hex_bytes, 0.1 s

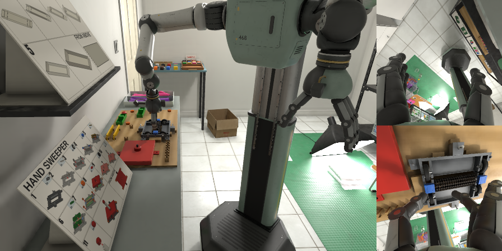R -167 503 1154, 0 97 23, -4 -23 97, 50, tips 0 -35 145, 23 98 133, 0 33 147, -23 102 129. L 296 243 513, 0 100 0, -72 0 69, 126, tips 0 76 145, 23 -74 147, 0 -74 147, -23 -74 147. Base. Camera 1400, 0 41 91, 100 0 0

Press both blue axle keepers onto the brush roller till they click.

8048E37FE8C280D8016EF8007D480080080080080082E8008008008007F88097FA800800800000800800800800800800800800800800800800800800800
